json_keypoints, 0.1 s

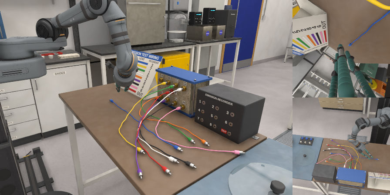R 495 -126 104, 28 71 -64, -23 -60 -77, 28. Base. Camera 2 -1072 473, 53 77 -37, 82 -57 0
{"arm": {"points": [461.7, -211.8, 181.1, 501.0, -111.6, 122.9, 489.9, -140.5, 85.7]}, "base": [0.0, 0.0, 0.000]}

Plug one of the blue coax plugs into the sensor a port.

{"arm": {"points": [463.4, -193.2, 151.8, 479.9, -87.3, 92.7, 475.1, -118.2, 55.8]}, "base": [0.0, -0.1, 0.000]}
